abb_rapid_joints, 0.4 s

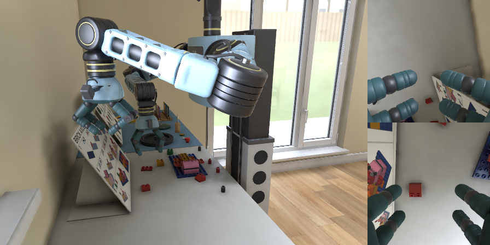R joints 69 30 -96 125 -114 81 88, 294 -18 135, -1 11 -99, -99 -15 -1, 62, tips 18 -40 131, 19 39 131, -19 39 131, -19 -39 131. L joints 63 71 -46 112 -92 109 18, 423 340 317, 0 0 -100, 94 -34 0, 22, tips 19 19 109, 19 -19 109, -19 -19 109, -19 19 109. Torso joints 712. Base. Camera 392 961 511, -23 -94 -27, -97 24 -1
T_ROB_R: MoveAbsJ [69.3,29.8,-95.9,125.4,-114.3,81.3,88.5], vmax, fine, tool0;
T_ROB_R: g_MoveTo 62.2;
T_ROB_R: Set_thumb [18.4,-39.5,131.3];
T_ROB_R: Set_index [18.6,38.9,131.0];
T_ROB_R: Set_middle [-18.6,39.0,131.2];
T_ROB_R: Set_ring [-18.6,-38.9,130.9];
T_ROB_L: MoveAbsJ [62.7,71.3,-46.3,112.3,-91.8,109.4,17.6], vmax, fine, tool0;
T_ROB_L: g_MoveTo 22.1;
T_ROB_L: Set_thumb [18.5,19.1,109.2];
T_ROB_L: Set_index [18.6,-19.2,109.1];
T_ROB_L: Set_middle [-18.6,-19.1,108.9];
T_ROB_L: Set_ring [-18.6,19.4,109.3];
Set_torso [712.5];
Set_base [0.0,0.0,0.0];

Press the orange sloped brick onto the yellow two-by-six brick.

T_ROB_R: MoveAbsJ [67.3,52.3,-94.6,133.0,-115.8,83.4,104.4], vmax, fine, tool0;
T_ROB_R: g_MoveTo 47.5;
T_ROB_R: Set_thumb [18.4,-30.9,130.6];
T_ROB_R: Set_index [18.6,26.1,129.9];
T_ROB_R: Set_middle [-18.6,26.4,130.2];
T_ROB_R: Set_ring [-18.6,-26.0,129.9];
T_ROB_L: MoveAbsJ [62.7,71.4,-46.4,112.2,-91.8,109.4,17.5], vmax, fine, tool0;
T_ROB_L: g_MoveTo 22.3;
T_ROB_L: Set_thumb [18.5,18.8,109.1];
T_ROB_L: Set_index [18.6,-19.5,109.2];
T_ROB_L: Set_middle [-18.6,-19.4,109.1];
T_ROB_L: Set_ring [-18.6,19.4,109.4];
Set_base [-0.1,0.1,0.0];
